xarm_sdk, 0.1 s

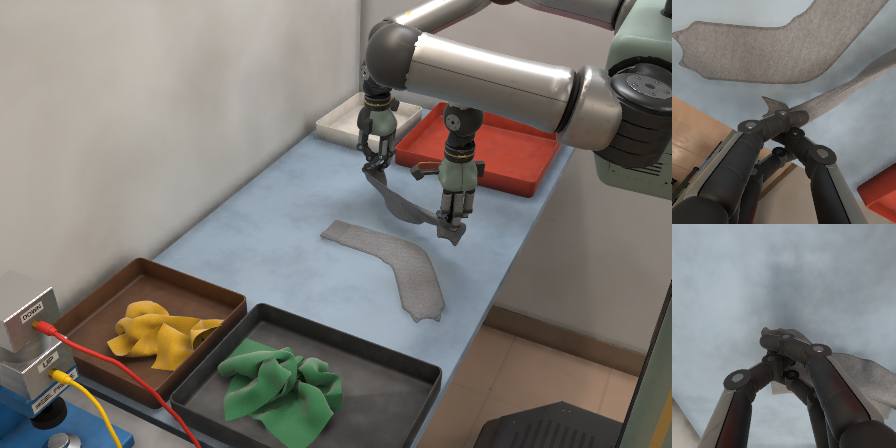R 627 -98 116, 0 0 -100, -100 0 0, 0, tips 0 3 141, 23 -15 138, 0 14 150, -23 -11 140. L 382 39 117, 0 0 -100, 54 -84 0, 0, tips 0 -7 141, 23 16 138, 0 -19 151, -23 16 138. Base. Camera 18 1227 933, 39 -73 -56, -88 -47 0
right.set_servo_cartesian([626.7, -98.4, 116.2, -179.9, -0.3, -89.8])
right.set_gripper_position(0)
right.move_thumb(0.0, 2.7, 140.6)
right.move_index(23.0, -15.3, 137.7)
right.move_middle(0.0, 14.5, 150.3)
right.move_ring(-23.0, -11.4, 140.4)
left.set_servo_cartesian([382.2, 38.8, 116.6, -180.0, 0.0, 32.4])
left.set_gripper_position(0)
left.move_thumb(0.0, -6.6, 140.9)
left.move_index(23.0, 16.2, 137.7)
left.move_middle(0.0, -18.6, 151.2)
left.move_ring(-23.0, 15.7, 138.1)
base.move(0.0, 0.0, 0.0)

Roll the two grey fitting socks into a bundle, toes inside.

right.set_servo_cartesian([626.5, -74.0, 114.7, -179.9, -0.2, -89.8])
right.set_gripper_position(1)
right.move_thumb(0.0, 23.5, 125.0)
right.move_index(23.0, -14.8, 138.4)
right.move_middle(0.0, -16.5, 135.9)
right.move_ring(-23.0, -15.9, 137.6)
left.set_servo_cartesian([382.5, 63.8, 114.9, -179.8, 0.0, 32.3])
left.move_thumb(0.0, -25.6, 125.2)
left.move_index(23.0, 15.8, 138.0)
left.move_middle(0.0, 16.4, 135.5)
left.move_ring(-23.0, 15.8, 138.1)
base.move(0.1, 0.1, 0.0)
